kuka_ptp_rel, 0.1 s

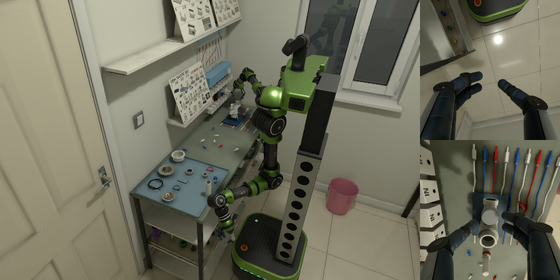R joints 50 55 46 34 -79 120, 587 -724 964, 0 -1 -100, -99 -17 0, 40, tips 0 -29 145, 12 28 146, -12 28 146. L joints 58 -17 114 -40 -103 -86, 160 477 765, 0 0 -100, -94 35 0, 26, tips 0 22 146, 12 -21 146, -12 -21 146. Torso joints 607. Base. Camera -169 1314 1980, 37 -74 -56, -89 -45 0

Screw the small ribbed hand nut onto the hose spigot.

R: GRIP(41.1)
L: GRIP(26.1)
